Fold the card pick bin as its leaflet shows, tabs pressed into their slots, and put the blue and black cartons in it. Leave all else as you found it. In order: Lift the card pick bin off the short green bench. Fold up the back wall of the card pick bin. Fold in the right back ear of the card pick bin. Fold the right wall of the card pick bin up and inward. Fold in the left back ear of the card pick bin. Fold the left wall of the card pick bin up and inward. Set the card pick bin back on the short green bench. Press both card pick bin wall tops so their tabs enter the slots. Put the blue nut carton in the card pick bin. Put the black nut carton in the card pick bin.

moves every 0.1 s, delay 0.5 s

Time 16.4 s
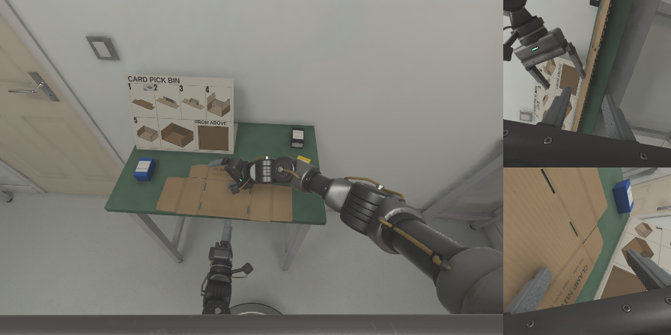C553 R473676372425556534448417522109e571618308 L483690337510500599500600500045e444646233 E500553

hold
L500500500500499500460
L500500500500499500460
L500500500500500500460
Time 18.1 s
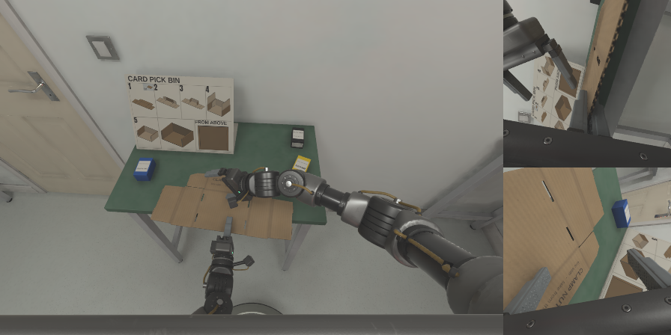C553 R473667362425557533448418523110e579618307 L484688340510500600500600500003e443646234 E500553

hold
B500500502
B500500507
B500500516
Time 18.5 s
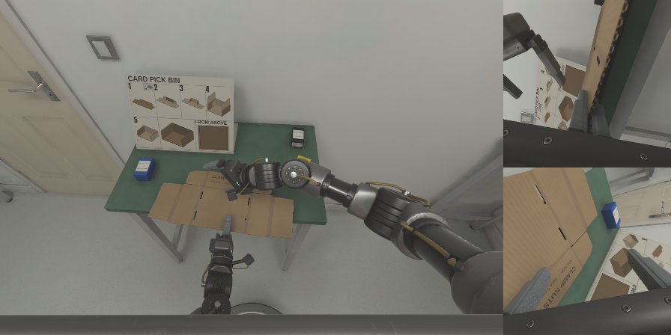C553 R472661362424557533448418522110e580617308 L484685340510500600500600500003e442646234 E500553

B500500526
R499500500 B500500535
R498500500 B500500542
B500500550
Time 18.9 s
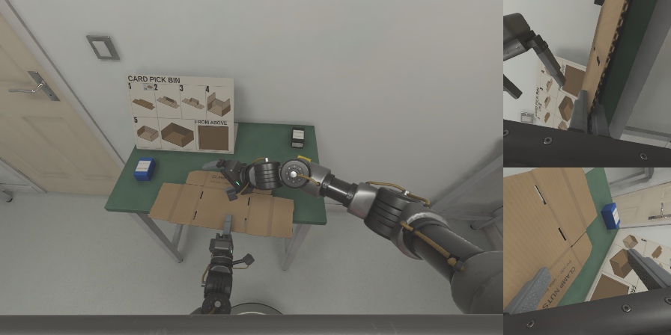C553 R472661362424556533448417522110e580617308 L484685340510500600500600500003e442646234 E500553

L499499499 B500500557
B500500563
L499500500 B500500570
R499500499 L499500500 B500500576
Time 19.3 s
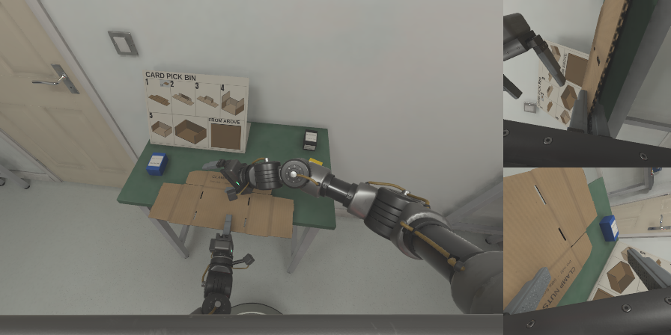C553 R472661362424556533448417522110e580617308 L484685340510500600500600500003e442646234 E500553

B500500580
B500500583
B500500585
B501500587
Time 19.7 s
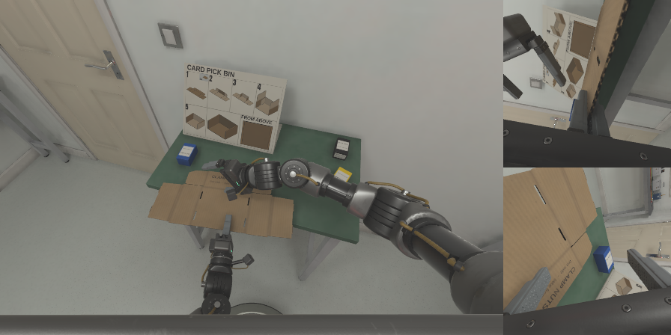C553 R472661362424556533448417522110e579617308 L483685340510500600500600500003e442646233 E500553

R500500500 B501500587
B500500589
B500500588
B500500586
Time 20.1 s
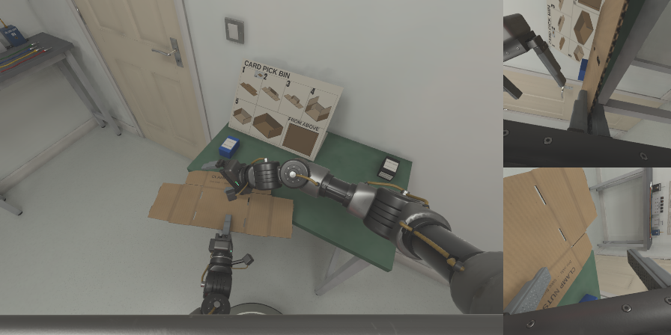C553 R472661362424556533448417522110e580617308 L483685340510500600500600500003e442646233 E500553

B500500583
B500500578
B500500573
B500500569
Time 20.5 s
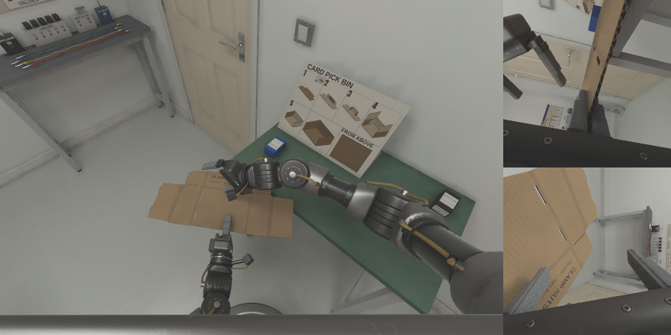C553 R472661362424556533448417522110e582617305 L483685340510500600500600500003e442646235 E500553

B500500563
B501500557
B500500549
R501500500 L501500500 B500500541
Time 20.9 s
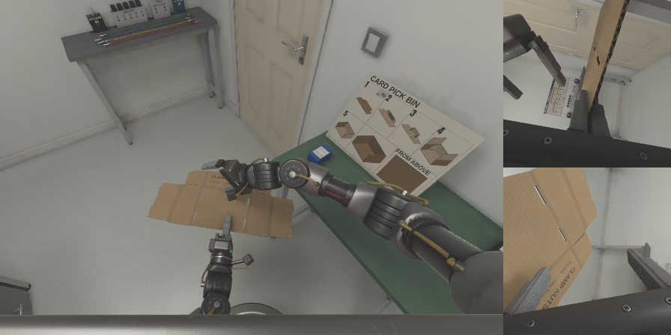C553 R472661362424557533448418522110e579617308 L483685340510500600500600500003e442646233 E500553

R502500500 B500500532
B500500524
B500500516
R501500500 L501500500
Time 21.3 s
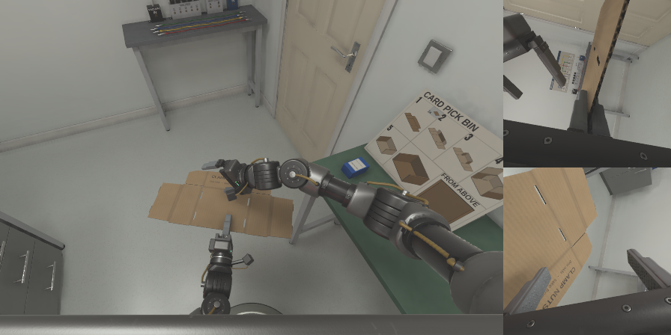C553 R472661362424557533448418522110e580617308 L483685340510500600500600500003e442646233 E500553

hold
hold
hold
R500499500
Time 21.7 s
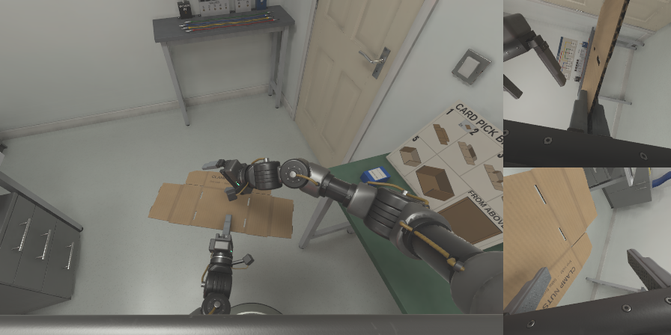C553 R472661362424557533448418522110e580617308 L483685340510500600500600500003e442646234 E500553

hold
hold
R503500504500498501500 L500499499500504499500
R507499508499496502500 L500498497500508499500
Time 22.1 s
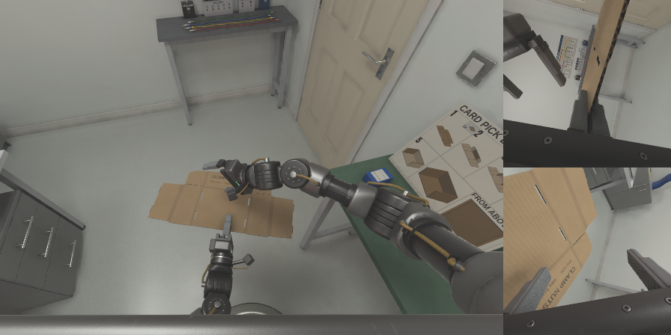C553 R472661362424556533448417522110e580617308 L484685340510500600500600500003e442646234 E500553

R511498511499494503500 L499498496500511498500
R511498510499493503500 L500499496501511498500
R513498510499493503500 L500498496501512498500
R515497510499493503500 L500498496501512498500
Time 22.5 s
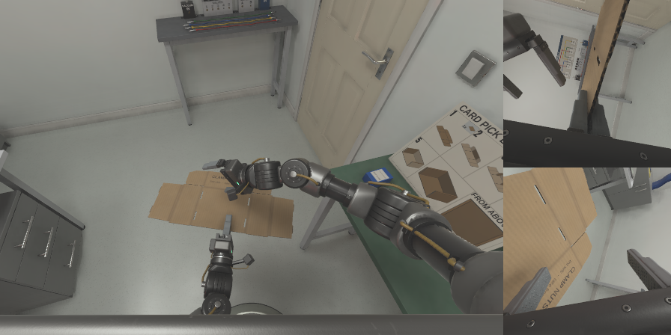C553 R473661363423556532448417522110e580616308 L484685340512500599501600500003e441646234 E500553

R517497510500493503500 L499497496501513498500
R518497509500492503500 L500498496501513497500
R519496508500492504500 L500498496501513498500
R520496506500492504500 L500498496501513498500
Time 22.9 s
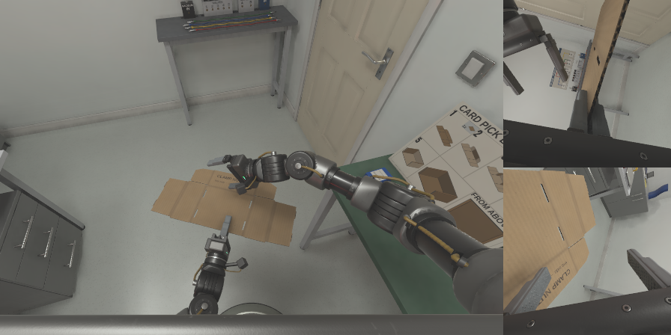C553 R478660367419553524450415518110e582613311 L484684338527499596503600500003e431646234 E500553

R522495505500493504500 L499498497501513498500
R523495504500493503500 L499498497501513497500
R524495502500493503500 L499498497502512497500
R524494501501492503500 L499498497502512498500
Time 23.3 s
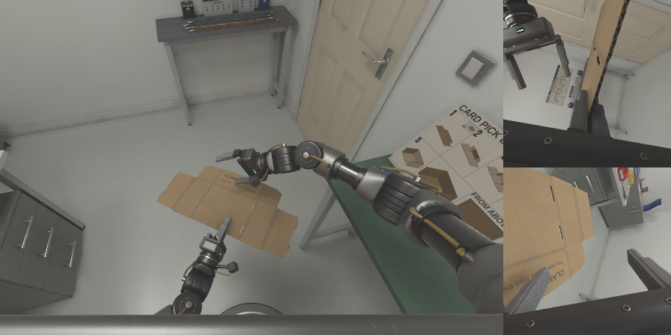C553 R484659370415550517452414514110e584609314 L484684337541498591506600500003e421645236 E500553

R525494499501492503500 L499498498502513498500
R526493498501492503500 L499499498501513498500
R526493495501492503500 L499498498502513498500
R527493494501492503500 L500499498502513498500
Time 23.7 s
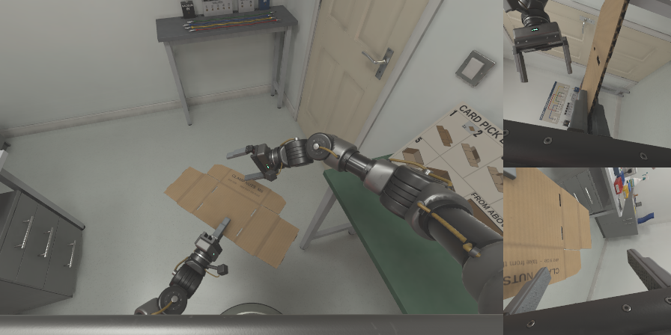C553 R492657371412546509455411509110e588605316 L483683335555495583509600500003e412643240 E500553

R527494492501493503500 L500499498502513498500
R527496491501493504500 L500499498502512497500
R526503488501494506500 L499499498502512498500
R525509487500495508500 L499499499502512498500
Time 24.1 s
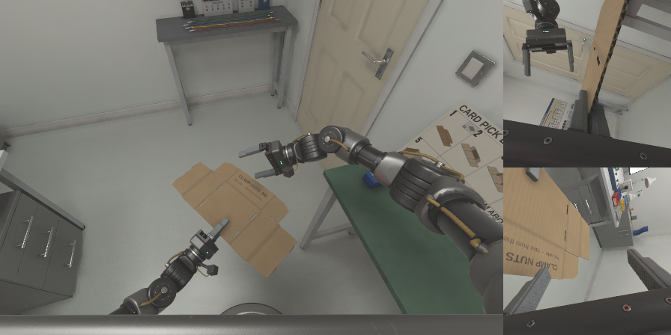C553 R502655370409542500458409504110e592601317 L483682335568491573512599500003e406641246 E500553

R525517485499496510500 L499498500502512498500
R523520486498497511500 L500499499502512498500
R522522485498498511500e497510495 L500499499502511498500
R519520486499499509500e496510494 L499499499502509498500
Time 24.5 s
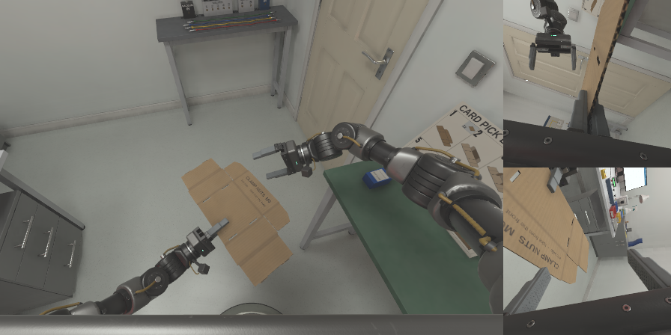C553 R512653367408537493463407498110e597599317 L483682334579487561515599501003e403639253 E500553

R514513490500499506500e498508495 L500499500502506499500
Re497504498
L500500500
hold
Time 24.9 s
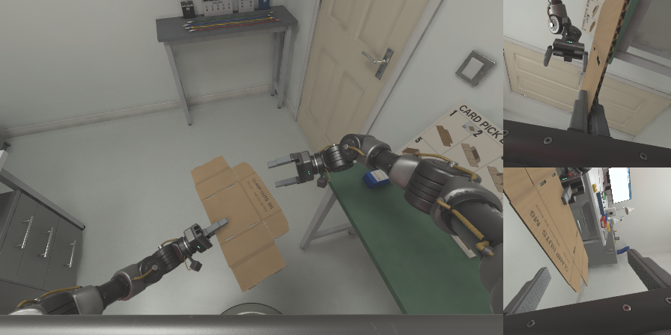C553 R521661362404524488476403499110e597602315 L482682333587484547518598501003e402637261 E500553

hold
hold
R488502495500501501500 L503499500
R478502490500501502500 L506500500499499501500
